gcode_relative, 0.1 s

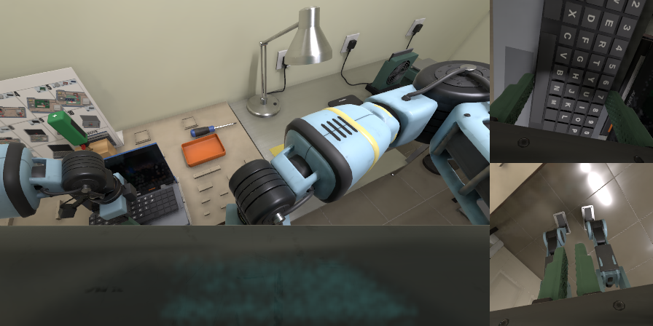R 228 -22 972, 0 0 -100, 0 -100 0, 11. L 319 326 878, 0 0 -100, 91 42 0, 83. Base. Head 0 54. Camera 107 0 1417, 58 0 -81, 0 -100 0

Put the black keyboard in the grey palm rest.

T2 G91 G1 X0.2 Y-0.6 Z0.2 A0.0 B0.0 C0.0 S73.2
